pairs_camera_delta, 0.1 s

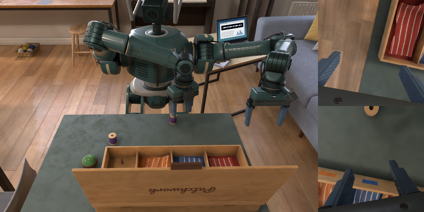R 89 20 942, 0 79 62, 89 -29 36, 59. L 355 54 812, 0 88 47, -100 1 -2, 100. Base. Camera 746, 0 -79 -62

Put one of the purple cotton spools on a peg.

R: position x=-8 y=-9 z=+21 rotation rx=+0.0 ry=+6.3 rz=+5.0 | L: position x=+0 y=+0 z=+0 | base forward=+0 left=+0 turn_left=+0.0
